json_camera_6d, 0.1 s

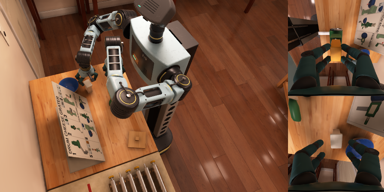R -340 -100 1402, -14 44 89, -83 43 -35, 60, tips 19 -38 131, 19 38 131, -19 38 131, -19 -38 131. L -154 -114 1209, -8 52 85, -93 26 -25, 22, tips 18 19 131, 19 -20 131, -19 -19 131, -19 19 131. Base. Camera 1301, 8 -52 -85
{"right": {"position": [-0.340, -0.100, 1.402], "rotation": [0.537, 0.787, -0.304, -0.831, 0.433, -0.348], "gripper": 0.060, "thumb": [0.019, -0.038, 0.131], "index": [0.019, 0.038, 0.131], "middle": [-0.019, 0.038, 0.131], "ring": [-0.019, -0.038, 0.131]}, "left": {"position": [-0.154, -0.114, 1.209], "rotation": [0.354, 0.814, -0.460, -0.932, 0.262, -0.252], "gripper": 0.022, "thumb": [0.018, 0.019, 0.131], "index": [0.019, -0.020, 0.131], "middle": [-0.019, -0.019, 0.131], "ring": [-0.019, 0.019, 0.131]}, "base": [0.000, 0.000, 0.000]}

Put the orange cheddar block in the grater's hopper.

{"right": {"position": [-0.341, -0.100, 1.402], "rotation": [0.537, 0.787, -0.303, -0.831, 0.433, -0.349], "gripper": 0.060, "thumb": [0.019, -0.038, 0.131], "index": [0.019, 0.038, 0.131], "middle": [-0.019, 0.039, 0.131], "ring": [-0.019, -0.038, 0.131]}, "left": {"position": [-0.155, -0.109, 1.218], "rotation": [0.353, 0.815, -0.460, -0.932, 0.262, -0.252], "gripper": 0.007, "thumb": [0.018, 0.005, 0.126], "index": [0.019, 0.001, 0.123], "middle": [-0.019, 0.000, 0.123], "ring": [-0.019, 0.001, 0.124]}, "base": [0.000, 0.000, 0.000]}
